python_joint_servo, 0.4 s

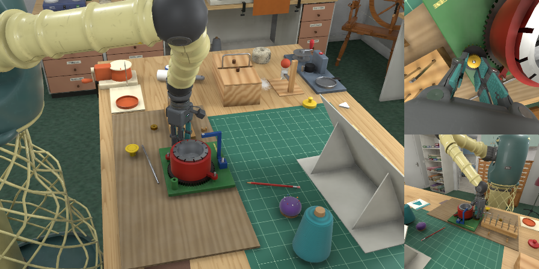R joints 110 37 35 120 -96 -46 -50, 590 -191 66, 0 0 -100, -79 -61 0, 24. Torso joints 845. Base. Camera 218 -1276 919, 31 75 -58, 92 -38 0
arm.servo_j([1.927, 0.640, 0.618, 2.094, -1.681, -0.805, -0.867])
arm.gripper.move(0.024)
torso.move(0.845)
base.move(0.000, 0.000, 0.000)

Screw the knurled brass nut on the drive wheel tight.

arm.servo_j([1.915, 0.642, 0.637, 2.081, -1.669, -0.817, -0.555])
arm.gripper.move(0.017)
torso.move(0.843)
